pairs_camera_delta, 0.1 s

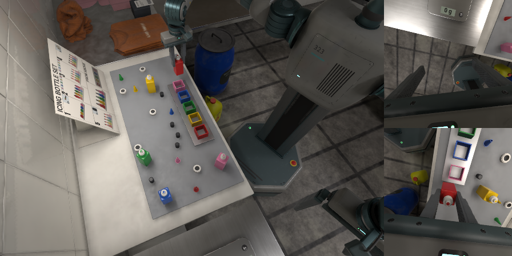R -67 -319 1008, -2 49 87, -90 38 -23, 39. L 332 251 529, -1 49 87, -69 -64 35, 128. Base. Camera 876, 2 -49 -87

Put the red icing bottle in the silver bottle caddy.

R: position x=+27 y=+64 z=-44 rotation rx=-0.4 ry=+0.3 rz=+0.8 grip=-9 | L: position x=+0 y=+0 z=+0 rotation rx=+0.0 ry=-0.1 rz=+0.1 | base forward=+0 left=+0 turn_left=+0.0
